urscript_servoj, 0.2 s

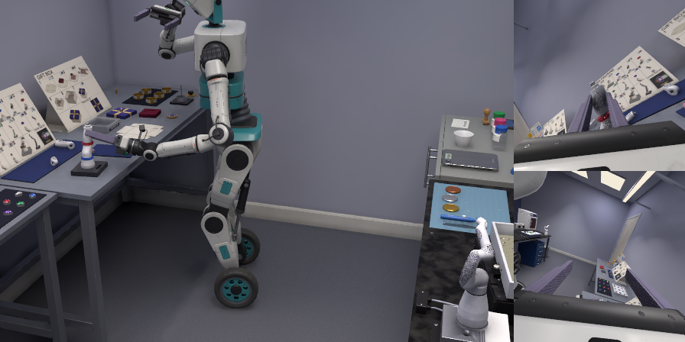R joints 69 21 -33 139 -115 64 21, 321 88 543, 28 96 -7, 94 -26 21, 128. L joints -12 30 -7 93 -139 -30 -43, 549 359 148, 96 -2 28, 12 -88 -47, 33. Torso joints 384. Base. Camera -188 2826 1041, 2 -92 -39, -100 -3 0
servoj([1.2016, 0.3728, -0.5725, 2.4206, -2.0024, 1.1192, 0.3583]) # right
rq_move(0) # right
servoj([-0.2051, 0.5230, -0.1274, 1.6177, -2.4212, -0.5254, -0.7427]) # left
rq_move(190) # left
set_torso([0.384])
set_base([0.000, 0.000, 0.0000])

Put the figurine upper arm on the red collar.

servoj([1.2013, 0.3727, -0.5729, 2.4188, -2.0018, 1.1184, 0.3568]) # right
servoj([-0.2018, 0.5231, -0.1314, 1.6099, -2.4207, -0.5237, -0.7408]) # left
rq_move(254) # left
set_base([0.000, 0.000, -0.0001])
